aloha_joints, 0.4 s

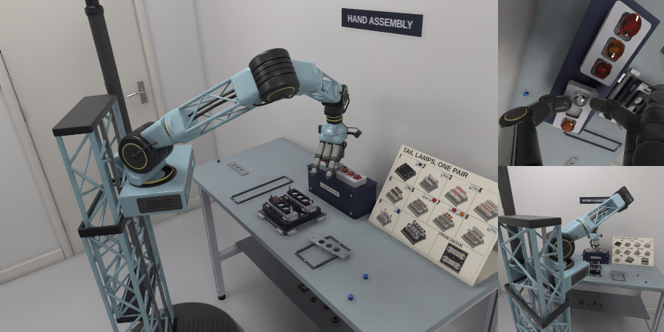R joints 24 60 64 99 -61 63 -172, 717 202 153, 0 -1 -100, -60 -80 1, 28, tips 0 -27 158, 30 122 159, 0 24 160, -30 122 159. Torso joints 603. Base. Camera 405 -1268 936, -1 89 -46, 99 -4 -10
[0.414, 1.055, 1.112, 1.727, -1.072, 1.108, -3.008, 0.19, 0.000, -0.027, 0.158, 0.030, 0.122, 0.159, 0.000, 0.024, 0.160, -0.030, 0.122, 0.159, 0.603, 0.000, 0.000, 0.000]

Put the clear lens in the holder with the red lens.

[0.413, 1.054, 1.111, 1.727, -1.071, 1.108, -3.008, 0.12, 0.000, -0.022, 0.158, 0.030, 0.124, 0.157, 0.000, 0.019, 0.160, -0.030, 0.125, 0.156, 0.603, 0.000, 0.000, 0.000]
